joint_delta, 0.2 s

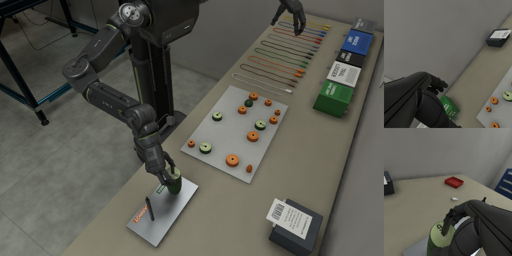R joints 50 72 -50 86 55 -50 75, 599 -483 125, 34 31 -89, 68 -73 0, 43, tips 13 10 104, 20 66 105, 5 65 105, -8 36 47, -18 35 43. L joints 133 31 -112 93 95 -71 60, 566 107 371, 0 0 -100, -100 0 0, 81, tips 13 10 103, 18 -89 104, 3 -90 105, -11 -90 102, -24 -88 86. Torso joints 733. Base. Camera 951 -752 828, -47 47 -75, 71 70 0

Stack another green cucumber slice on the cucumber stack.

R496499499500496504503485t501515498i500493499m500493499r500500500l500500501 B500500500
